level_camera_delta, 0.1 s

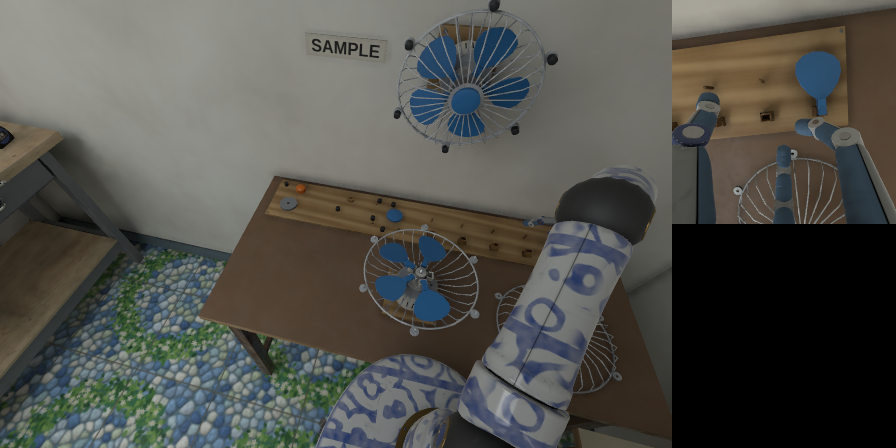R 596 693 484, 7 97 25, 64 15 -76, 71, tips 0 -85 146, 20 11 147, -20 11 147. Base. Camera 1547, 0 78 62, 100 0 0

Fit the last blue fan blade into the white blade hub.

R535508510504550513501t500499500i500500500m500500500
